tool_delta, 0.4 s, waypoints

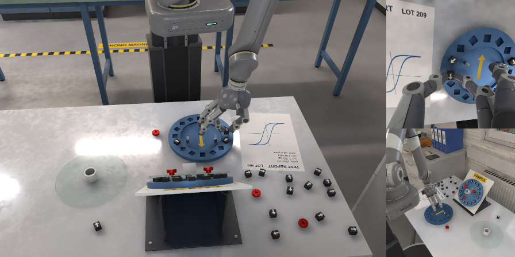R 128 805 862, -10 99 -6, -99 -10 -4, 12, tips 0 -19 176, 30 95 176, 0 17 178, -30 95 176. Base. Camera 1600, 0 69 73, 100 -1 0

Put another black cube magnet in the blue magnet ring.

R499499504500500500488t500509497i500500500m500486494r500500500 B500500500
